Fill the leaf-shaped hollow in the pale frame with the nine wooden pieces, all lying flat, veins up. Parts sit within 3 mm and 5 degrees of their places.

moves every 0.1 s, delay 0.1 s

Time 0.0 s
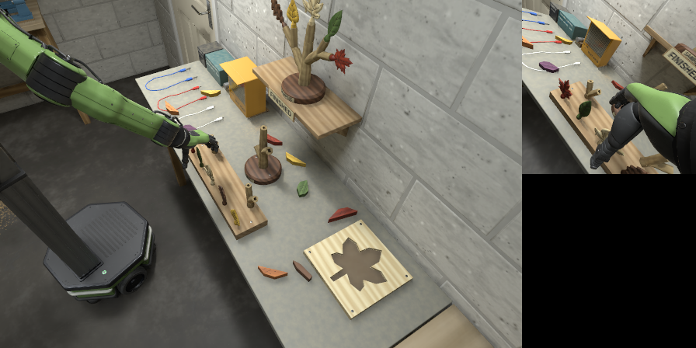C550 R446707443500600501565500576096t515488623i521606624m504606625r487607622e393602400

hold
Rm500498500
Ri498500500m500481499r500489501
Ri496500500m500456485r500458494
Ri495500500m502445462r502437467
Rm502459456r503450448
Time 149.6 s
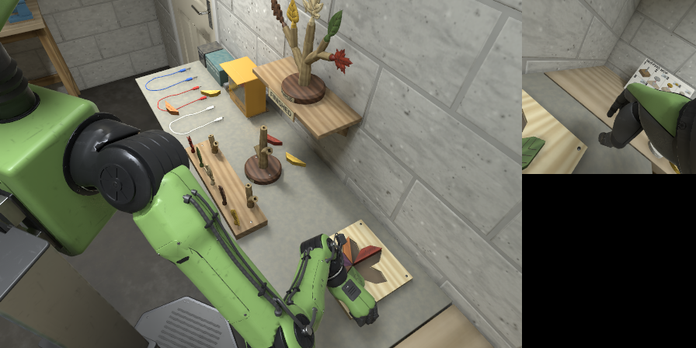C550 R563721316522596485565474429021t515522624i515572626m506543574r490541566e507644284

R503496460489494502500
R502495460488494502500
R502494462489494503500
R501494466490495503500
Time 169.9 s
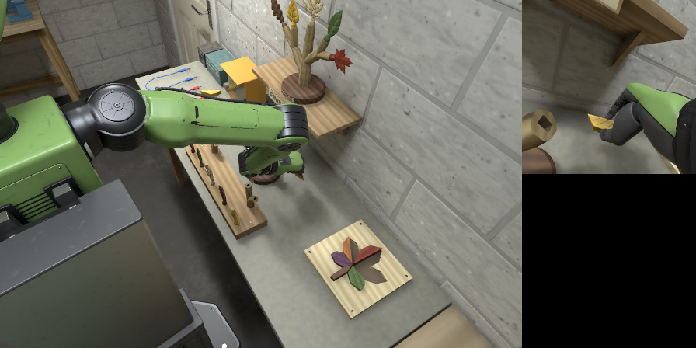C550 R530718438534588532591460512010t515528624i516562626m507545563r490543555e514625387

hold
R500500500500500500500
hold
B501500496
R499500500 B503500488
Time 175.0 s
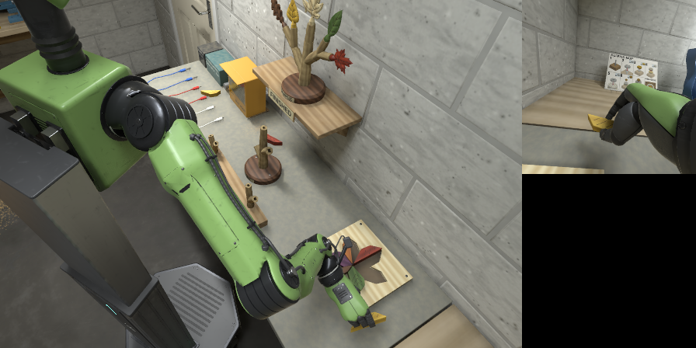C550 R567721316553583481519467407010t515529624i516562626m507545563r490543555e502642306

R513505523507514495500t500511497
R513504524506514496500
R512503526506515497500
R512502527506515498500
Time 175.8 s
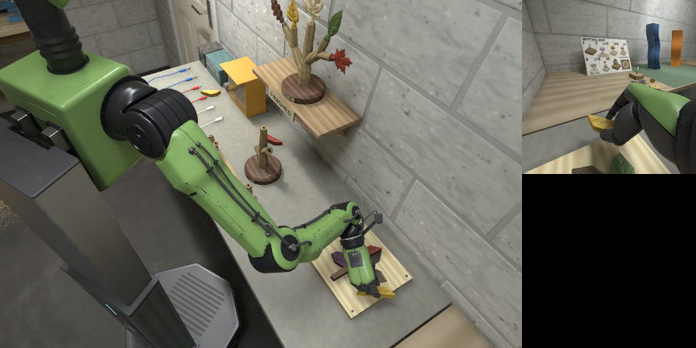C550 R579725336551582474476485404010t515529624i516562626m507545563r490543555e507660333

R510504528508513501500
R508505527508512502500
R506506524507510502500
R502508519506507501500
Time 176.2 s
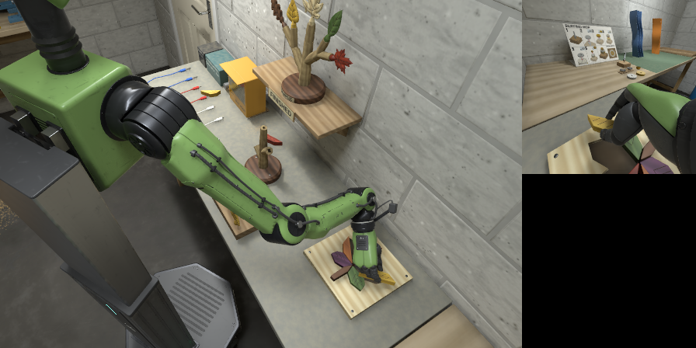C550 R583726347545586474458494409010t515529624i516562626m507545563r490543555e512661351

R500508514504504501500
R498506510503503501500
R499504505
R500501502
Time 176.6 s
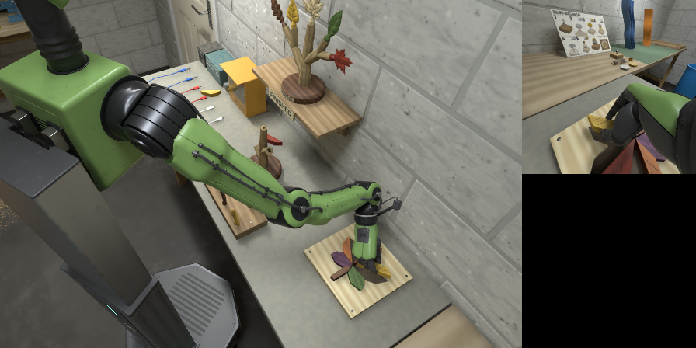C550 R583730354541588476451499413010t515529624i516562626m507545563r490543555e514660360

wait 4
R500500500
hold
hold
hold
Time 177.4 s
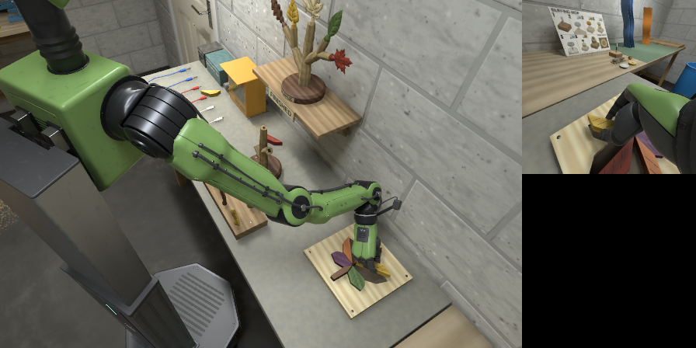C550 R583730354541588477451500413010t515529624i516562626m507545563r490543555e515660360

hold
hold
Rt502511497
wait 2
R500499501
R500498501500501500500
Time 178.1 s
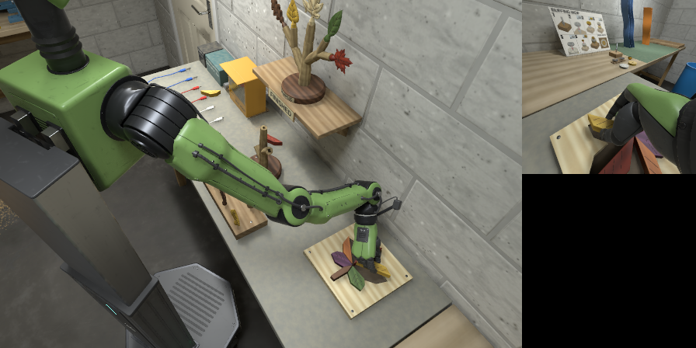C550 R583730354541588477451500413010t515529624i516562626m507545563r490543555e515660360

R500497501
R500497501500501500500
R499497501
R499498500500501501500
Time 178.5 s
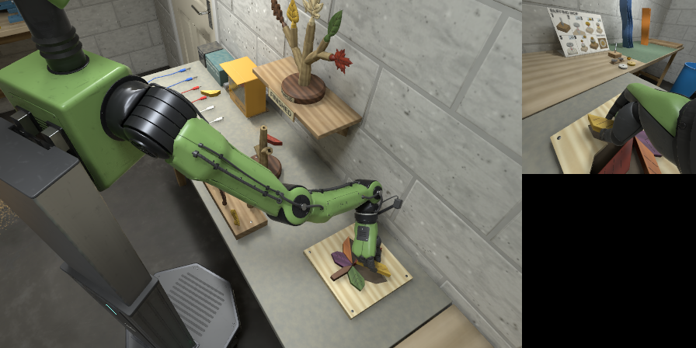C550 R583729355541588476450500414010t515529624i516562626m507545563r490543555e515660361

hold
R500499500500500500500
hold
hold
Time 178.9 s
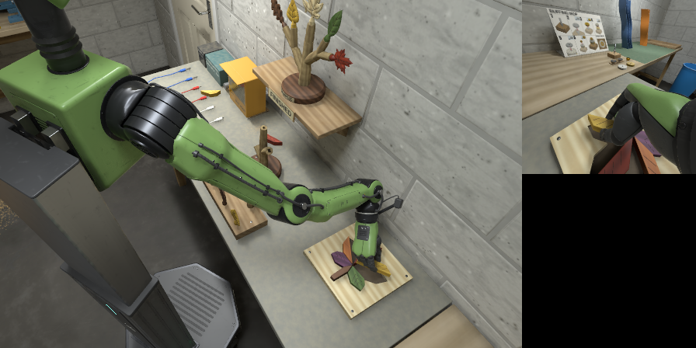C550 R583729355540588476449499414010t515529624i516562626m507545563r490543555e515660361

hold
R500501501
hold
R500502501
R499503500e500504500
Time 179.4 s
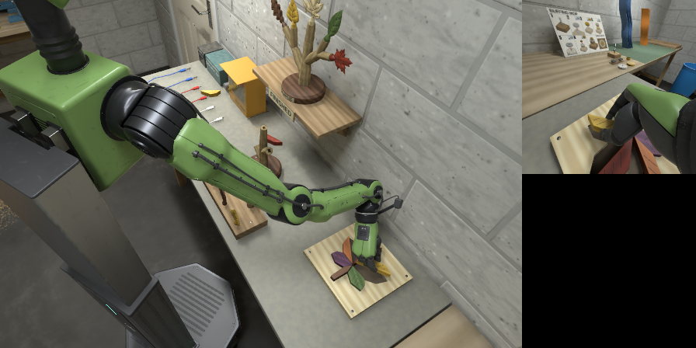C550 R583729355540588476449499414010t515529624i516562626m507545563r490543555e515660361

R499504500
R500504500e500506499
R501504500
R500505500e500506500
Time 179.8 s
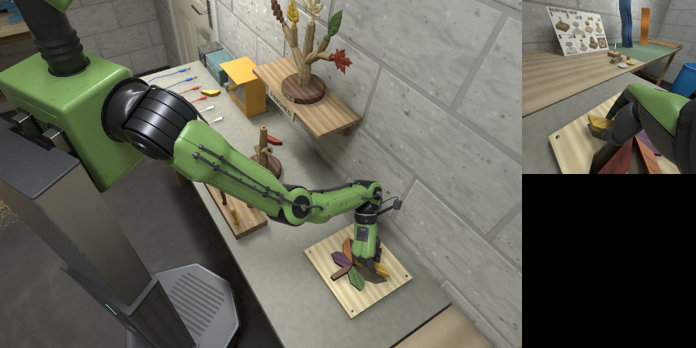C550 R583730355540588476449499414010t515529624i516562626m507545563r490543555e515661361

R500504500
R499505500e500506500
R500504500
R500504500e500506500
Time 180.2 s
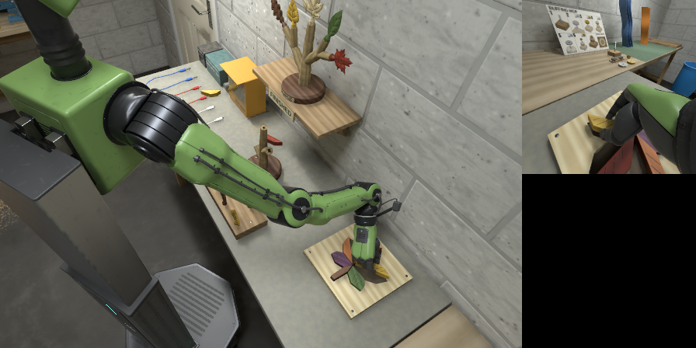C550 R583732355540588476449499414010t515529624i516562626m507545563r490543555e515663361

R500503501
R500504500e500505500
R500503500
hold
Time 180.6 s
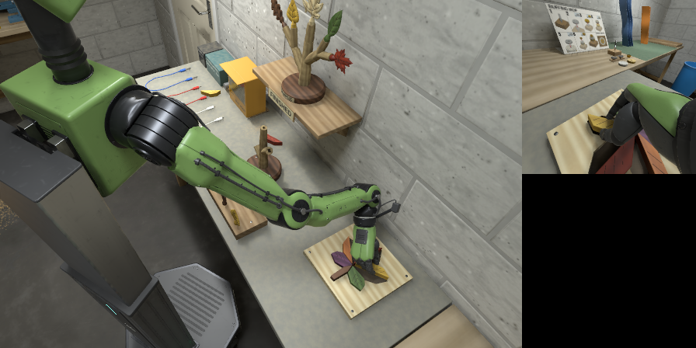C550 R583734355540588476449499414010t515529624i516562626m507545563r490543555e515665361

hold
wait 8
R500501500
hold
R499501500500499500500
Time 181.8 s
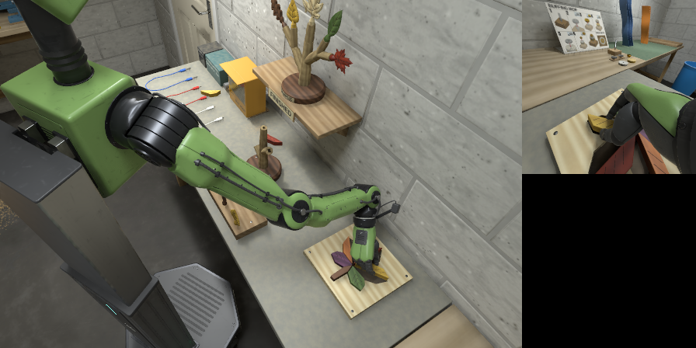C550 R583735355540588476449499414010t515529624i516562626m507545563r490543555e515665361

R499501501
R499502500500499501500
R500502501500499501500
R500503501
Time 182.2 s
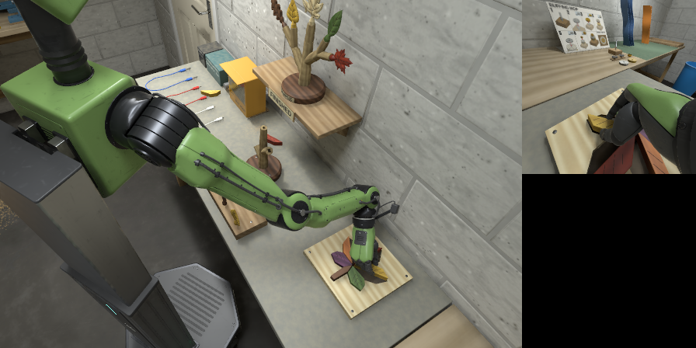C550 R583735355540589476450499413010t515529624i516562626m507545563r490543555e515666361

R500503501500499500500
R500503500
R500502500500500500500
R500502501
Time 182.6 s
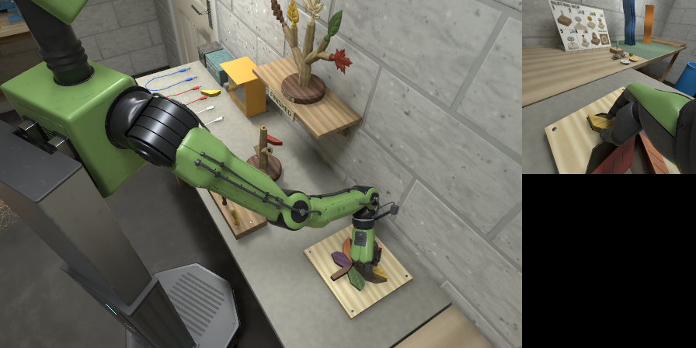C550 R583737355540589478451500413010t515529624i516562626m507545563r490543555e515666361

R500501501
hold
hold
hold
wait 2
